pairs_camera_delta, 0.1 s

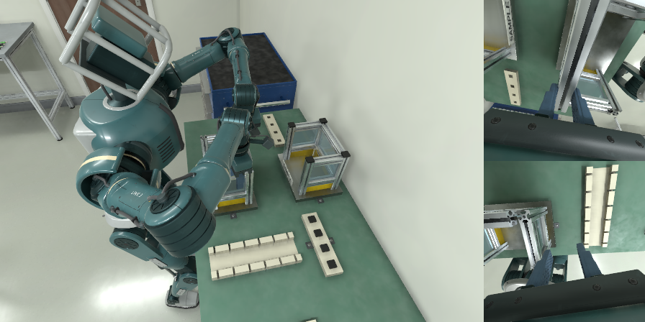R -15 51 783, -1 69 73, 36 68 -64, 43. L -2 -88 950, -5 49 87, -98 15 -14, 25. Base. Camera 857, 0 -69 -73

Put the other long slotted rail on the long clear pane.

R: position x=+0 y=+0 z=+0 | L: position x=+0 y=+2 z=+1 rotation rx=-0.1 ry=+0.0 rz=+0.0 grip=-25 | base forward=+0 left=+0 turn_left=+0.0
